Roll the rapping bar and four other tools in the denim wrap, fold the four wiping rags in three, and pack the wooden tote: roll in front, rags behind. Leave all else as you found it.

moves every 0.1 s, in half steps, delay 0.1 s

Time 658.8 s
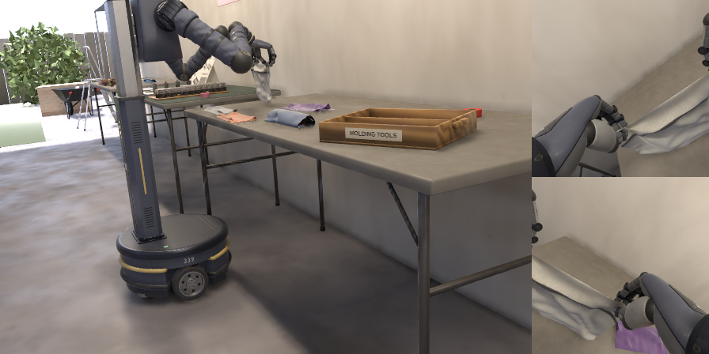C515 R499526863519597513592477532000t516544621i521558625m504557624r488554621l472556610e472518774 L482526912524597501408524468000t517458622i521442625m504443624r487446622l472445609e389529936

hold
hold
hold
hold
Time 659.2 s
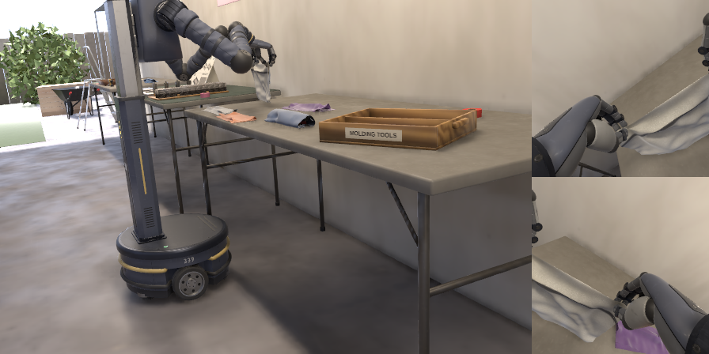C515 R499526863519597513592477532000t516544621i521558625m504557624r488554621l472556610e472518774 L482526912524597501408524468000t517458622i521442625m504443624r487446622l472445609e389529936

hold
hold
hold
R502506502 L502504500
R504512504 L506512502
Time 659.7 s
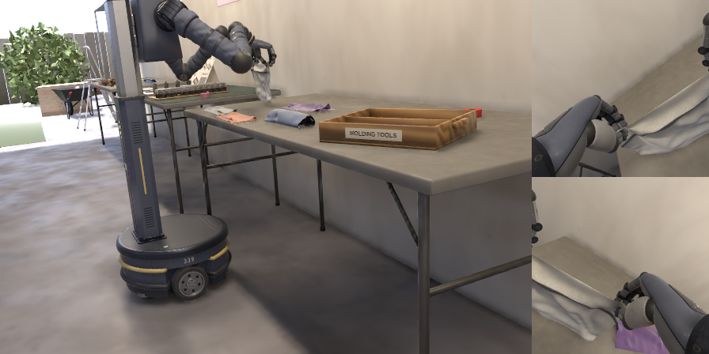C515 R499526863519597513592477532000t516544621i521558625m504557624r488554621l472556610e472518774 L482526912524597501408524468000t517458622i521442625m504443624r487446622l472445609e389529936

R510522503e499500492 L512520501e498500502
R516528505500498502500 L516526503498500502500
R527530506 L525528506
R531528510500500502500 L531530510498500502500
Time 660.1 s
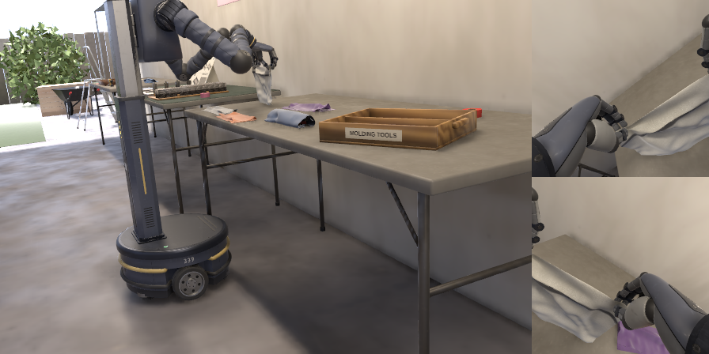C515 R501530863519597513592478532000t516544621i521558625m504557624r488554621l472556610e472518773 L484529912524597501408523468000t517458622i521442625m504443624r487446622l472445609e388529936

R535526513500500502500t501509497 L537528513500500502500
R537524515500500502500 L539526513500500502500
R537528513500500502500m500498499 L539528513498500502500
R537532511500500502500r500499500 L537534513498500502500
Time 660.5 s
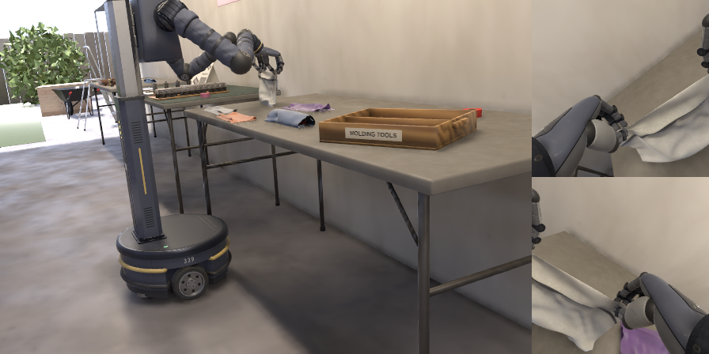C515 R508536866517598513592480532000t516544622i521558625m504557624r488554621l472556610e471518774 L491536915522598500408521468000t517458622i521442625m504443624r487446622l472445609e391529935

R537536511500500502500 L535536513500500502500
R537538513498500502500 L535536513500500502500
R535538513498500504500 L533538514498500502500
R535538511 L533540512498500504500
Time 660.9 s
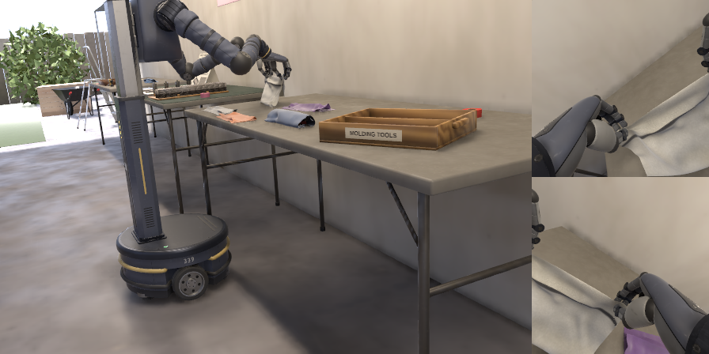C515 R516543869515598512593482533000t516544622i521558625m504557624r488553621l472556610e471519777 L499543917520598500407518468000t517458622i521442625m504443624r487446622l472445609e395529933

R535538511500500502500 L533540512
R533538514500500502500e505496518 L533538512500500502500
R533534514500500504500 L533536512498500502500
R531530512 L531532512498500502500
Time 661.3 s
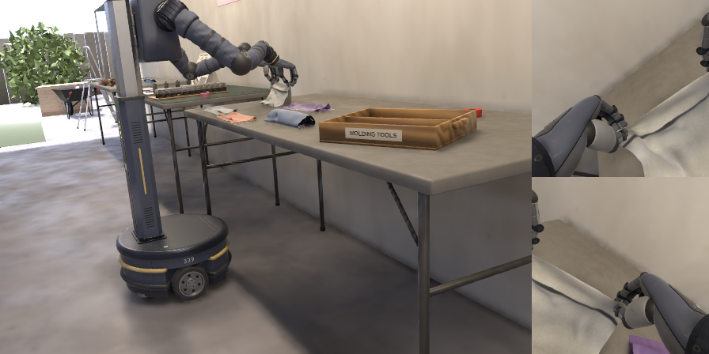C515 R523552871512599512593484533000t516544622i521558625m504557624r488553621l472556610e472519780 L506552920517599499407516468000t517458622i521442625m504443624r487446622l472445609e399528930

R523522508498500502500 L523522508
R512514505 L514514505
R504506502
hold
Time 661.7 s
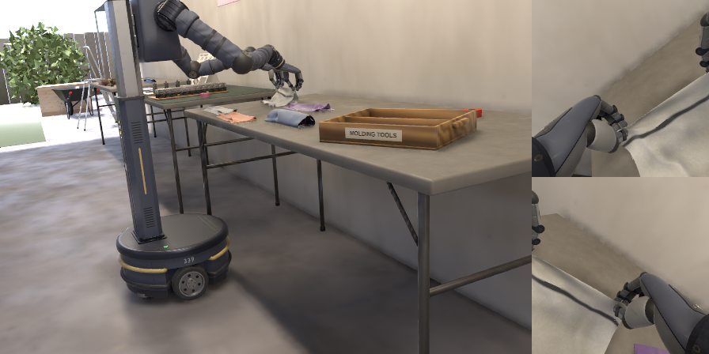C515 R528557873510599511593487533000t516544622i521558625m504557624r488553621l472556610e472519784 L512557922516599498406514468000t517458622i521442625m504443624r487446622l472445609e402527929

hold
R500500500 L500500500
hold
L500500500
hold
R498496498 L498496498
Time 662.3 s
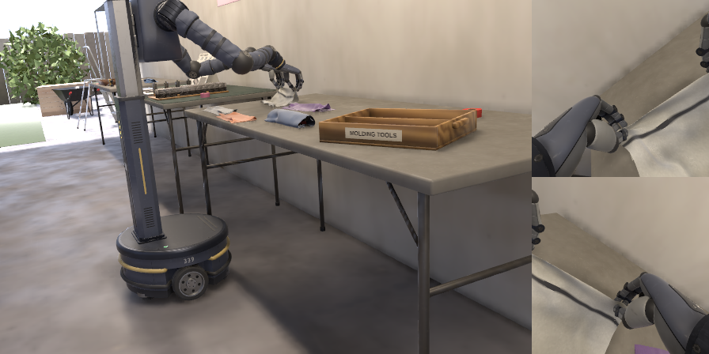C515 R528557873510599511593487533000t516544622i521558625m504557624r488553621l472556610e472519784 L512557922516599498406514468000t517458622i521442625m504443624r487446622l472445609e403527929

R494492496502500498500 L496492498
R489488493502500496500 L494486498502498498500
R483484491502502496500 L490482497
R479484491502502494500 L485486493502500494500
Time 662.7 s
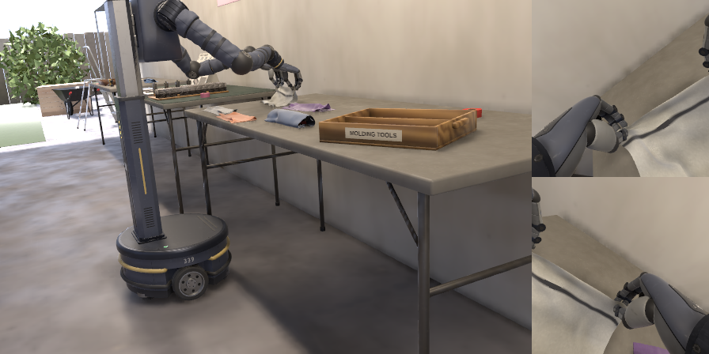C515 R527555872512599512593485533000t516544622i521558625m504557624r488553621l472556610e472519782 L511555921517599499407516467000t517458622i521442625m504443624r487446622l472445609e402527929

R475492490501500492500 L481494493503500492500
R471504488503500492500 L477508494503500492500
R471510488503500492500 L477516492503500490500
R469518488503500490500 L475520490503500490500
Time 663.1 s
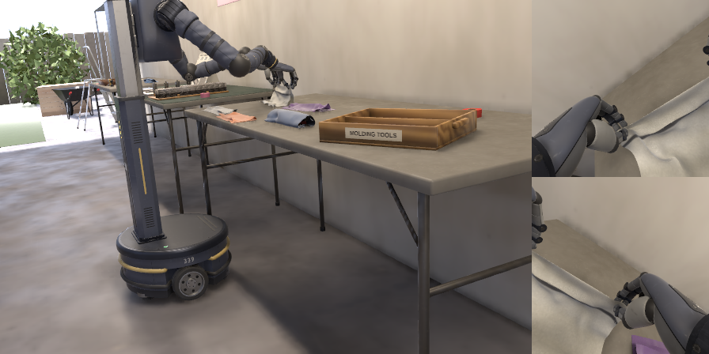C515 R522554870518597514592479532000t516544622i521558625m504557624r488553621l472556610e470521778 L507555920522597501408521468000t517458622i521442625m504443624r487446622l472445609e397530929

R469522488503500488500 L473522492505500490500
R469526488505500488500 L473524492505500488500
R467528488505500488500 L473526490503502488500e456518499
R467526488505500488500 L471524490503500488500e458518497
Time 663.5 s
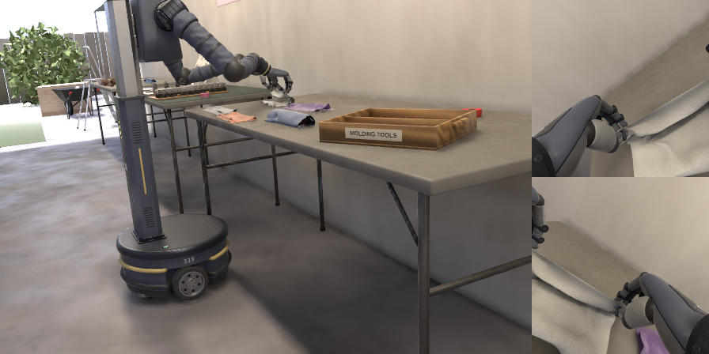C515 R516559868526595517590470531000t516545622i521558625m504557624r488553621l472556610e464526773 L502560918531595504410530469000t517458622i521442625m504443624r487446622l472445609e389535928

R469526490503500488500 L471524490503500490500
R471526490503500490500 L473524490503500490500
R471526490503500490500e479512484 L475520492505500488500
R473522490503500490500 L475522492505500490500
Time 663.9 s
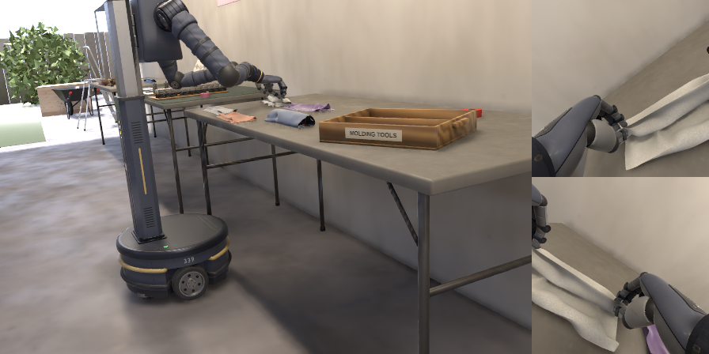C515 R509565866534592519587461530000t516545622i521558625m504557624r488553621l472556610e458530769 L496565916538592506413538470000t517458622i521442625m504443624r487446622l472445609e380538927

R475520492503500490500 L477520494503500492500
R482514495503500492500 L484514495502500494500
R488508499 L490508497502500496500
R496504498 L496504498
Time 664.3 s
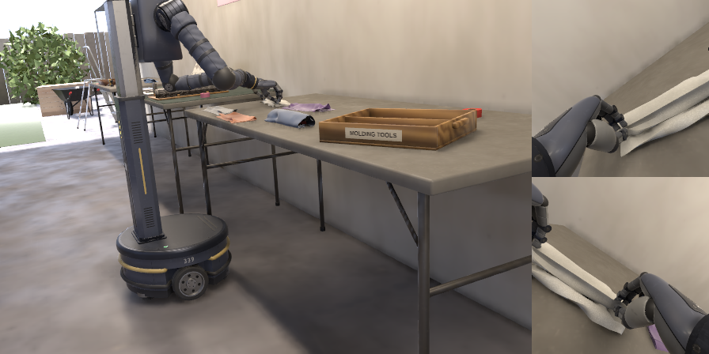C515 R505568865540589521584455529000t516545622i521558625m504557624r488553621l472556610e454532766 L492568915544590508415544471000t517458622i521442625m504443624r487446622l472445609e373541924

L498502500500500498500
R500500500
hold
L500500500
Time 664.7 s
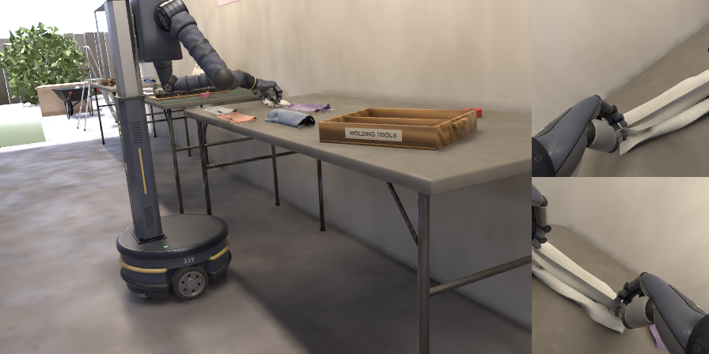C515 R505568864540589521584455529000t516545622i521558625m504557624r488553621l472556610e453533766 L492568915545589508416545471000t517458622i521442625m504443624r487446622l472445609e371542923

hold
R498500498500500498500
R496500498 L496500500
R494502498500500498500t501507497 L492502499502500498500t500493497i499507498
R492500499502500498500t500501500i500495499m500499501r500502500l500502500 L490502499t500495498i499506498m501502499
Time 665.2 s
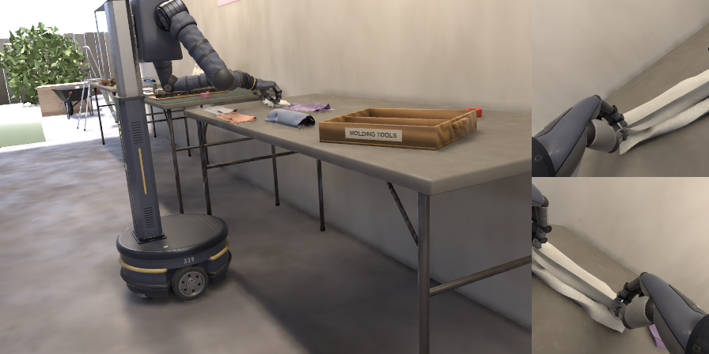C515 R504568864541589521584454529000t516545622i521558625m504557624r488553621l472556610e453533766 L492568915545589508416545471000t517458622i521442625m504443624r487446622l472445609e371542923

R492500499t499490502i500503500m500505501r500508500l499508500 L492500499500500498500t500496499i499505499l500499500
R496498498t499486503i500505500m500506501l500506500 L496496498t499502500i500501499m500499500r500496500l500495500
R496496498t499483502i500509500m500509500r500508500l501510500 L496496498t499512502i500493500m500492501r500492500l500489500
R492492497t500489501r500508500l501508500 L492492497t499514502i500490500m500491501r500488500l500491500
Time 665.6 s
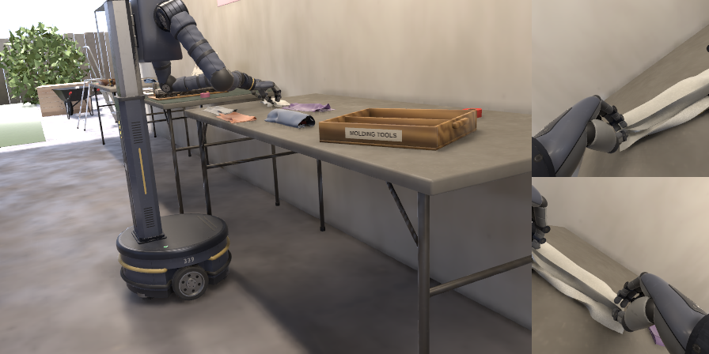C515 R503568864542588522584453529012t515534624i521561625m504562625r488560621l472562610e452533766 L490568914546588509416547471002t516460623i521443625m504442624r487444621l472442609e369542922

R486488495498500502500t500493500i500506500m500506500r500508500l501508500 L486488495498500504500t499513502i500491501m500492501l500492500
R481482493496500506500r500506500 L481482493498500506500t500508500i500494500m500494500r500491500l500493500
R485478493497500510500t500496500i500504500m500504500r500505500l500504500 L486476495497500508500t500506500i500495500m500495500r500493500l500492500
R496472496495498512500 L496472498495500512500
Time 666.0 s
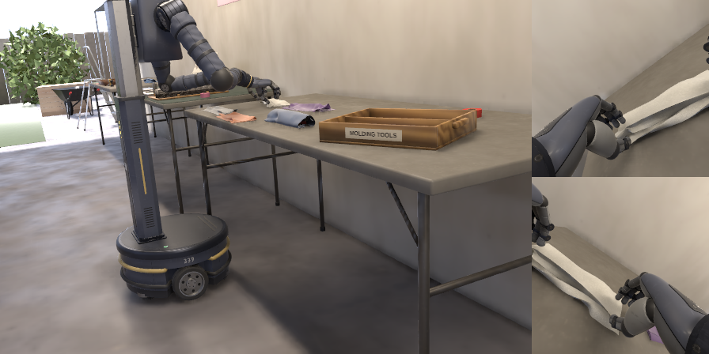C515 R500565863539590521585456529028t515525624i521569625m504569625r488569621l473571610e452533764 L487565913543590508415544471027t515474624i521432625m504432625r487432621l472431609e368542924

R506466500495500514500t500496500i500504500m500504500r500504500l500504500 L506466502495500516500t500505500i500495500m500496500r500496500l500495500
R516462503493500517500e535478513 L512466505493500519500
R525460508493500521500t500495500i500505500m500505500r500505500l500506500 L521462509493500521500t500506500i500495500m500495500r500495500l500495500
R533458512492500523500m500504500 L529458512494500523500t500504500m500496500
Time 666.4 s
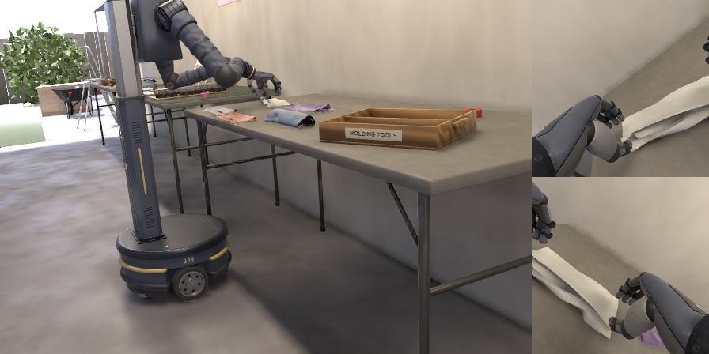C515 R501558863529594517589467531037t515521624i521573625m504573625r488573621l473575610e457530765 L488559914533594504411532469037t515479624i521427625m504427625r487427622l472425609e374539928

R539458515492500525500t500493500i500506500m500507500r500506500l500507500 L535456513492500525500t500506500i500494500m500493500r500493500l500494500
R545458517492500525500 L539458515492500525500m500495500
R539464515493500521500t500495500i500505500m500505500r500505500l500504499 L535464513491500521500t500505500i500495500m500496500r500495500l500495500e569464513
R527474510495500514500m500502500 L523474508495500514500m500498500
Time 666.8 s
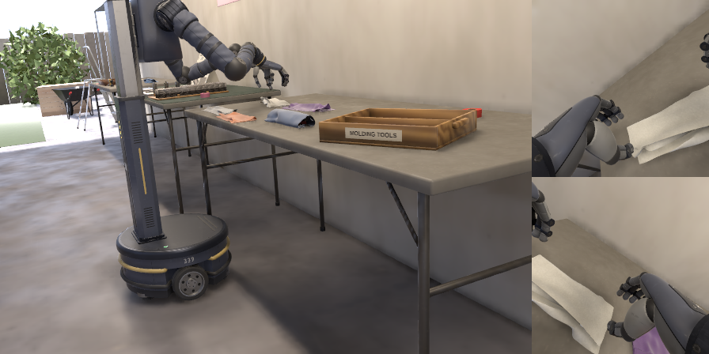C515 R509550866512599511593485532050t515514624i521579625m504580625r488580621l472583610e466524773 L495550917516599498407514467050t515485624i521421625m504420625r487420622l472418609e389533931

R514486505497500508500l500501500 L510486503497500508500r500499500
R504492502 L504494502
L500498502
R500500500500500500500
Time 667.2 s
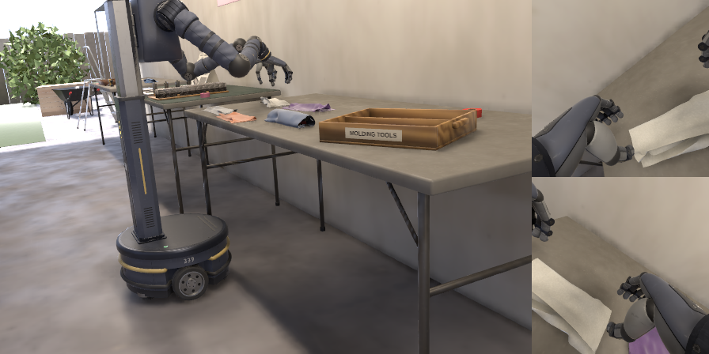C515 R511547867506599509594491533054t515513624i521581625m504581625r488582621l472584609e469522777 L497548917510599496406508467054t515488624i521419625m504419625r487418622l472416609e396529932

hold
hold
R498506502500502500500t500501500i500499500m500499500r500499500l500499500 L502508498500502502500t500499500i500501500m500501500r500501500l500502500
R498516506500502502500t500504500i500496500m500496500r500496500l500497500 L506516494t500496500i500504500m500504500r500504500l500504500
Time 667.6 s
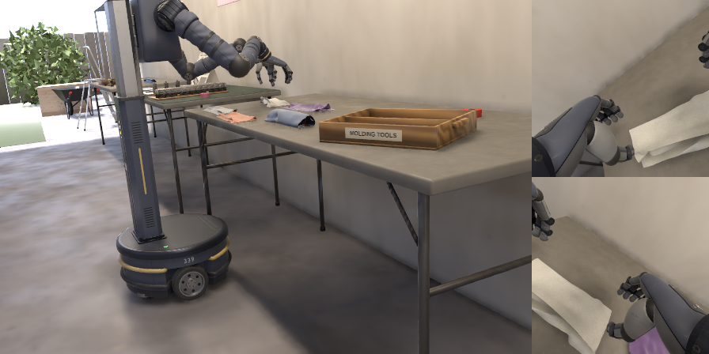C515 R511547867506599509594491533054t515513624i521581625m504581625r488582621l472584609e469522777 L497547918510599496406508467054t515488624i521419625m504419625r487418622l472416609e396529932

R497532510500504504500i500498500m500499500l500496500 L509530489498506504500i500502500m500501500r500504500l500504500
R495544512500508506500t501509499i500496500m500498500r500494500l500495500 L511544487496508504500t500491499i500504500m500502499r500506500l500505500
R493554517501510508500t500504500i500495500m500495500r500495500e489514519 L511552485496508504500t500496500i500505500m500505500l500505500
R495554516501508508500t500504500m500495500r500495500l500496500 L509554485496508506500t500497500m500505500r500505500l500505500
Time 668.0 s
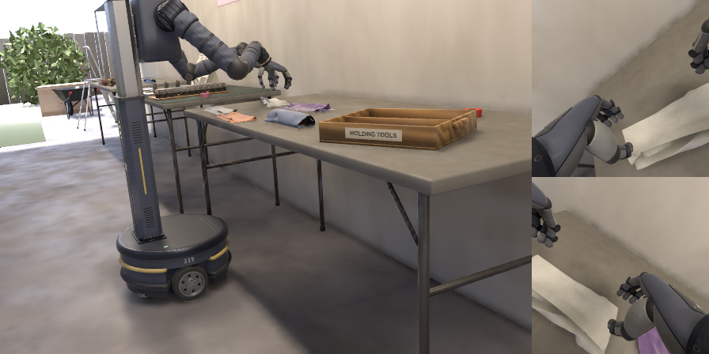C515 R511555869503600509596495528044t515519624i521578625m504579625r488577621l472579610e468524779 L499555915507600494404505471044t515481624i521422625m504422625r487424622l472421609e397529931

R497550514500506506500i500496500m500495500l500497500 L507550487496506504500t500498500i500504500m500504500r500503500
R499546508t500503500m501500500 L503544492498504502500i500501500m500499500
R498538504500502500500t501508499i500496500m500499500 L500540496t500492499i500503500m500501500
R498532500t500502500i500499500 L500534500500502500500t500499500i500501500
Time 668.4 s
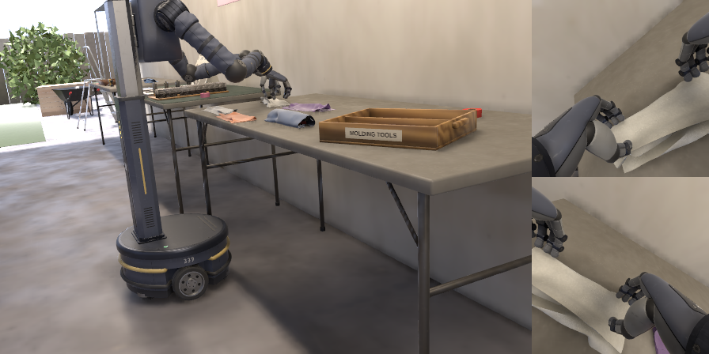C515 R510565872500600509597498525036t515522624i521573625m504574625r488573621l472575610e465527783 L500565913503600492403501475038t515479624i521427625m504425625r487427622l472425609e397531928

R500522500t500498500m500498500 L498524500t500494500i500504500m500503500
R500514500m500499500 L498514498t500503501i500499500m500501500
R500506500 Li500499500
L500502500
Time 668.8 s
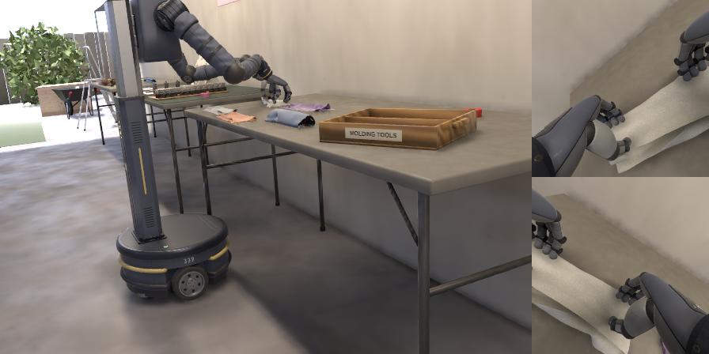C515 R510570872500600509597498524035t515522624i521572625m504572625r488573621l472575610e464528783 L500570913503600492403501476032t515475624i521429625m504428625r487427622l472425609e396532927

R500500500 Lt500502500
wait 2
R500500500 L500500500
R500502500
L500502500
R500502500 L500504500
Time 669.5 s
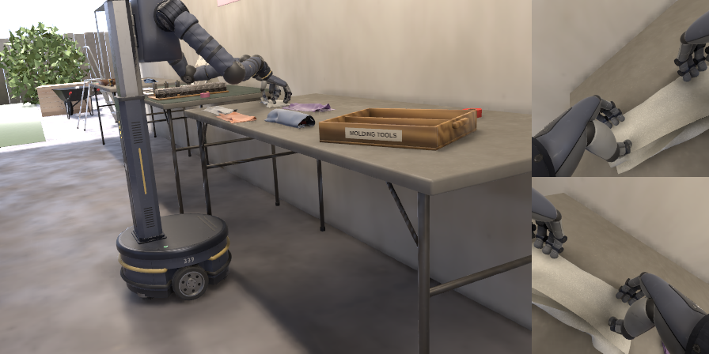C515 R510570872500600509597498524036t515521624i521572625m504572625r488573621l472575610e463528783 L500570913503600492403501476036t515478624i521428625m504427625r487427622l472425609e396532927

R500502500
R500504500 L500502500
L500502498
R498502500 L498504498
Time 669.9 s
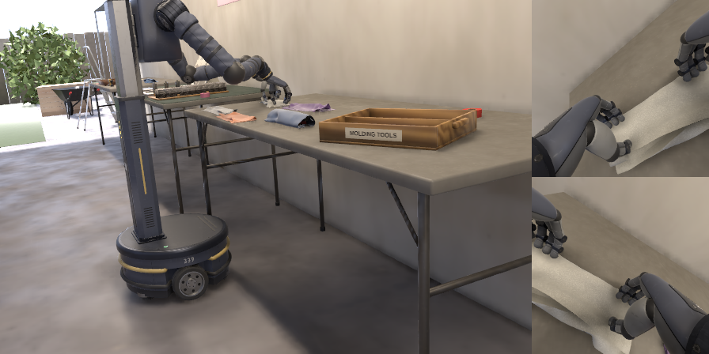C515 R510571872500600509597498524036t515521624i521572625m504572625r488573621l472575610e463528783 L500571913503600492403501476036t515478624i521428625m504427625r487427622l472425609e396532927

R490502497500498500500 L488504495500498500500
R477502492500496500500 L471504490500496500500
R467502486500494500500 L459502485500494500500t500501500
R461504485500494500500 L451502482500494500500
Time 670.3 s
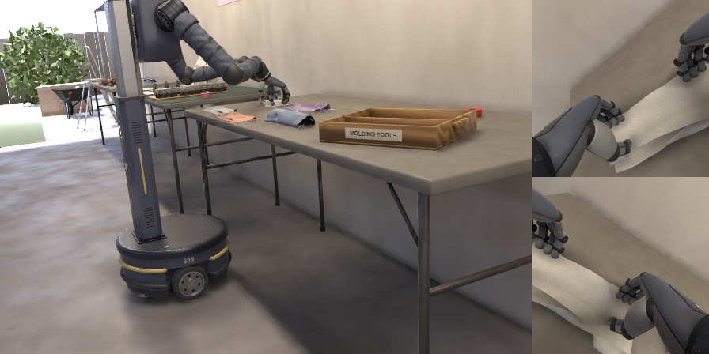C515 R507571871500600509596498526036t515522624i521572625m504572625r488573621l472575610e463529782 L496571911504600492403502474035t515477624i521428625m504427625r487427622l472425609e394533927

R455504483500494500500 L442504478500492500500
R451504482498492500500 L438504478500492500500t500502500
R448504480498492502500 L436502477500492500500
R446504478500492502500t499499501 L434504475500492502500t500503501
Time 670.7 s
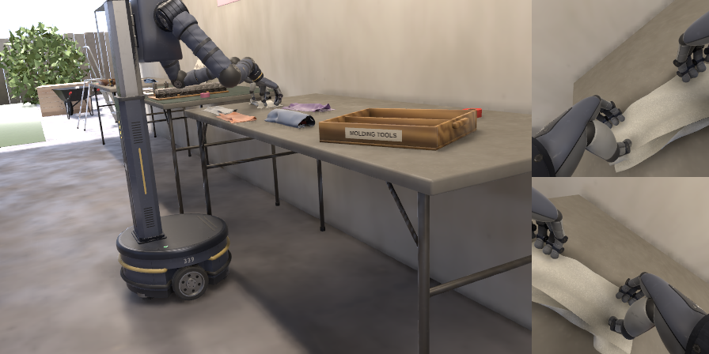C515 R497571867500600509595498532035t515522624i521572625m504573625r488573621l472575610e459531776 L484571907505600493405502469035t515478624i521428625m504427625r487427622l472425609e384538926

R446504478500492500500 L436504475500490502500
R448504480500490500500 L436504475500490500500
R451506482500492502500 L440504476500492500500
R455506483500492502500t499497500 L444506478500494502500
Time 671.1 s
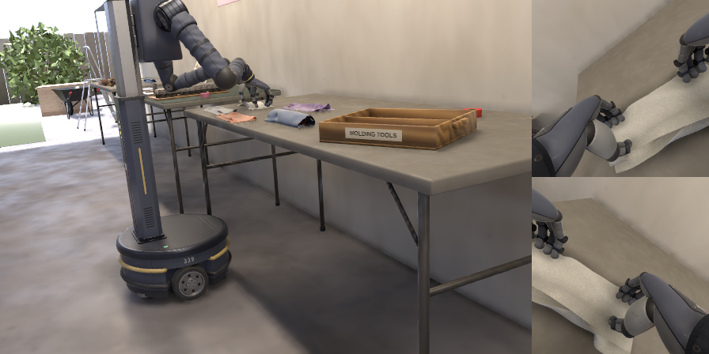C515 R486571863499600509593497537034t515523625i521572625m504573625r488573621l472575610e455532769 L471571901506600493407502462035t515478624i521428625m504427625r487427622l472425609e373541924

R461504485498494500500 L451506482500494502500t500503500
R467504486498494500500t500496500 L459504485500494502500
R477504492 L475504490
L490504497
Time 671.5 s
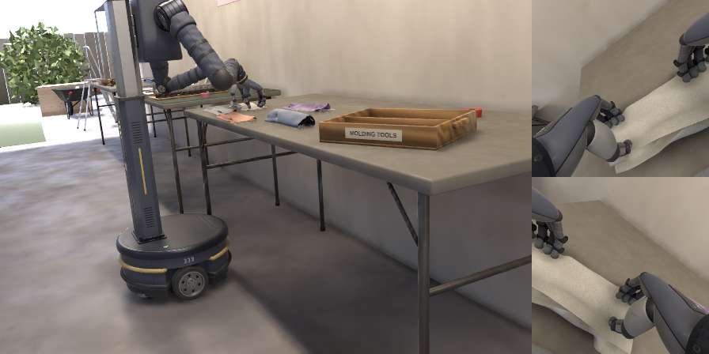C515 R478571860498600509591498541036t515522624i521572625m504573625r488573621l472575610e452533765 L461571898505600493409502458036t515479624i521428625m504427625r487427622l472425609e364543922

Rm500499501 Lt500503501
L500504500
Rt500499500l500499500 Lt499501500i500501500m500501500
R500500500t500504500i500498500m500499500r500494500l500493500 L500500500t500495499i500502500r500505500l500505500
R500494500t501509498i500496499m500498499 L500492500t500489498i500505500m500503500
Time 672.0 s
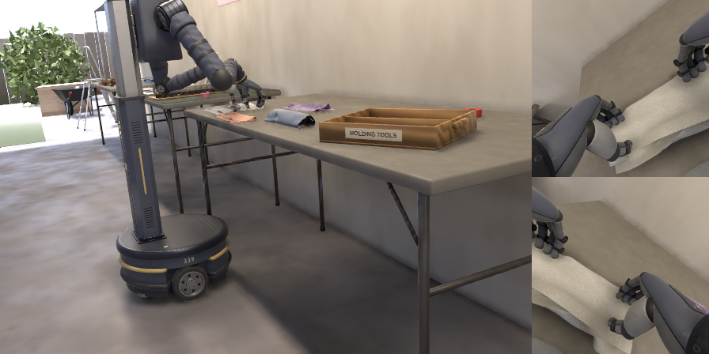C515 R478571860498600509591498542036t515520624i521572625m504572626r488573621l472575610e452533764 L461571898505600493409501458036t515479625i521428625m504427625r487427622l472425609e363543921

R502480500t501515497i500493499m500496499 L502478500t501484497i500507499m500504499
R502466500t501516496i500492498m500495498r500497500l500498500 L502466500t501485497i500508499m500505499r500503500l501503500
R502460498i500493499m500496499r500498500l500498500 L500460500t501489497i500507498m500505499r500504500l500504500
R502460500t499492503i500503501m500500501r500501500l500501500 L498458498t499510503i500498501m500501501r500499500l500499500
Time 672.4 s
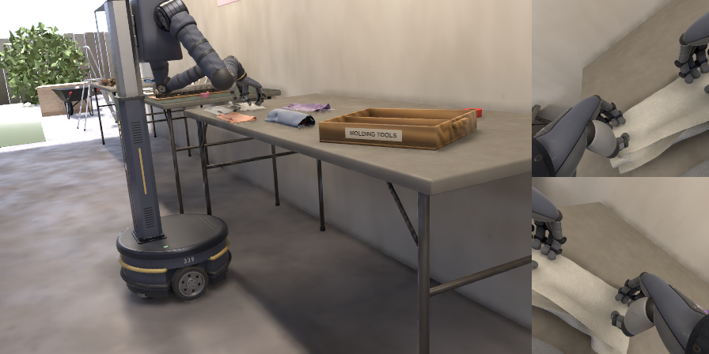C515 R478567859498600508591498541017t516534622i521565624m504568624r488567621l472568610e453532765 L461567898505600493409501458016t516464622i521435624m504432624r487433622l472430609e365543922

R500468500t499492503i500504501r500501500l500501500 L498466498r500498500l500498500
R500478500t499489503i500504501m500501501r500502500l500502500 L500478500t499512503
R500488500i500501501e510492499 L502490502
hold
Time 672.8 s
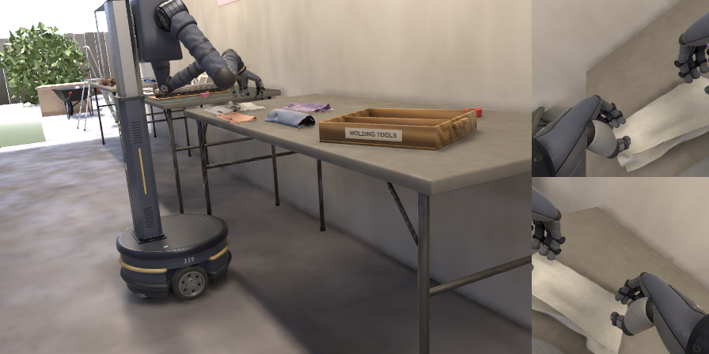C515 R478561859498600508591498541023t515529624i521567625m504568625r488567621l472569610e455531765 L461560897505600493409501458024t515473624i521433625m504433625r487432622l472430609e367543922

hold
hold
hold
B495500500
B484500500
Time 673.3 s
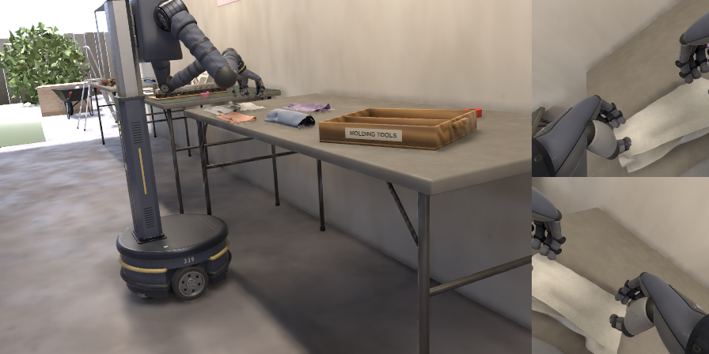C515 R478560859498600508591498542026t515526624i521567626m504568625r488568621l472569610e456531765 L461560898505600493409501458026t515474624i521433625m504433625r487432622l472430609e368542922

B470500500
R492494497 B457500500
L492494497 B448500501
B441500501
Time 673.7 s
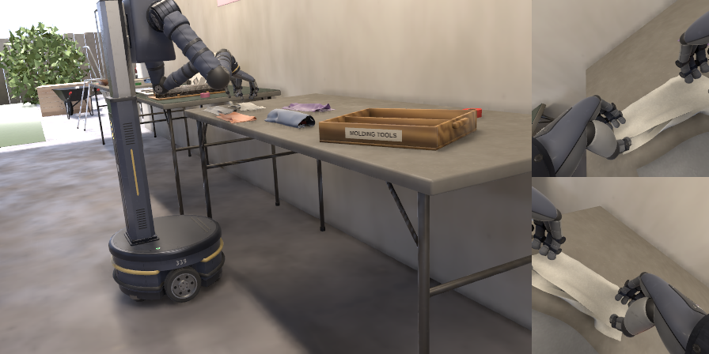C515 R468560855498600508591499542026t515526624i521567626m504568625r488568621l472569610e446531761 L451560893504600493409501458026t515474624i521433625m504433625r487432622l472430609e357542917

B437500501
B436500500
B439500500
B445500500
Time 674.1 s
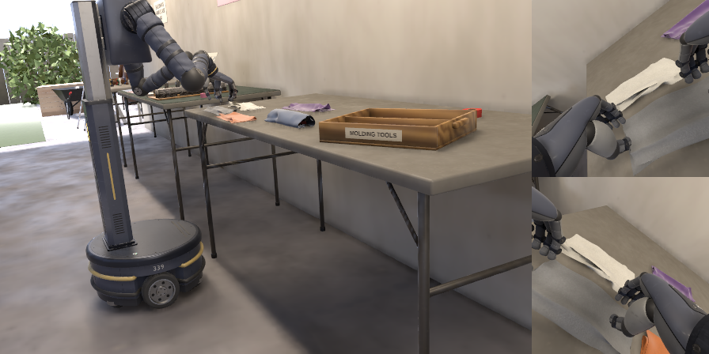C515 R444560844498600508591498542026t515526624i521567626m504568625r488568621l472569610e422531750 L427560882505600493409501458026t515474624i521433625m504433625r487432622l472430609e333542906

B454500500
B465500500
B478500500
B491500500
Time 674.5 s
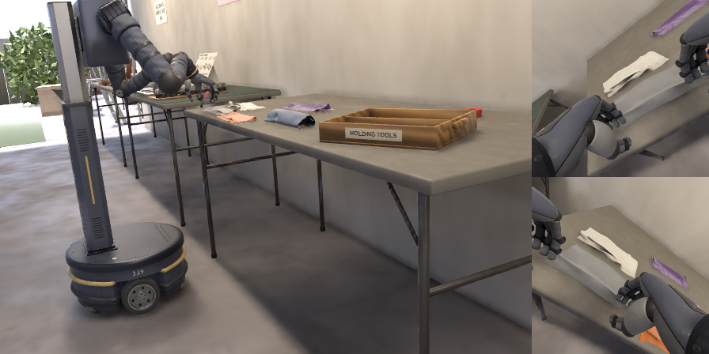C515 R425559835498600509591498542026t515526624i521567626m504568625r488568621l472569610e404531742 L408559874505600493409502458026t515474624i521433625m504433625r487432622l472430609e315542898

hold
hold
hold
hold
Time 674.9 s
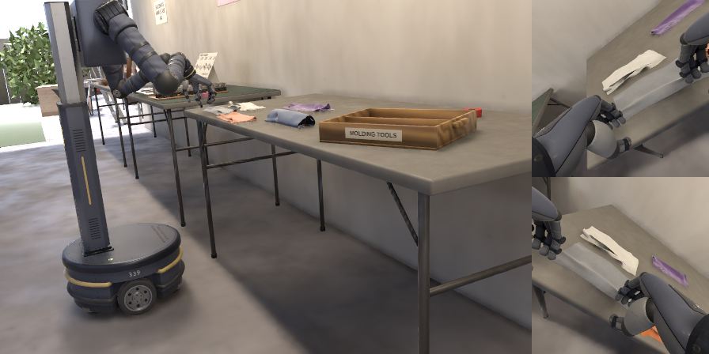C515 R424560835498600508591498542026t515526624i521567626m504568625r488568621l472569610e402531741 L407560873505600493409501458026t515474624i521433625m504433625r487432622l472430609e313542897

hold
hold
hold
R508500501 L508500501
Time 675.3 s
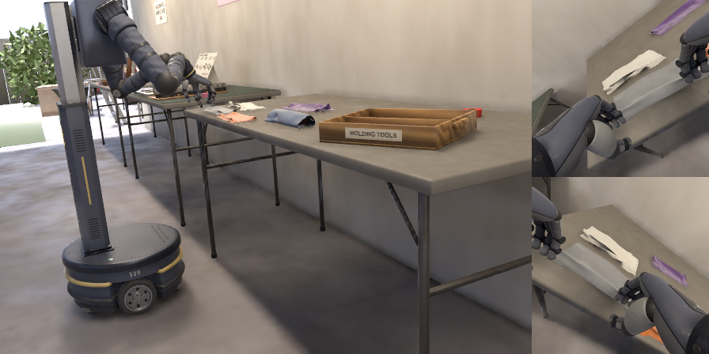C515 R424560834498600508591498542026t515526624i521567626m504568625r488568621l472569610e402531741 L406560873505600493409501458026t515474624i521433625m504433625r487432622l472430609e313542897

R518500501500502500500m500499500 L518500503500502500500
R534502502 L537502507
R550504504500504500500 L553502510500504500500
R561504508500506500500t500501500 L563504511
